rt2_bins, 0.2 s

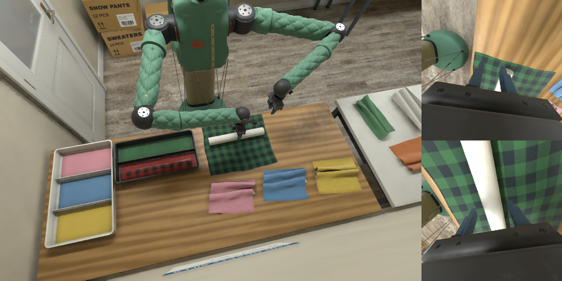R 620 116 71, 0 0 -100, 100 1 0, 66. L 540 347 139, 0 0 -100, 100 1 0, 34. Base. Camera 1195 -181 1272, -42 9 -90, 20 98 1

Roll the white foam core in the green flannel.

0 128 128 134 128 128 128 101 128 128 128 128 128 128 177 128 128 128
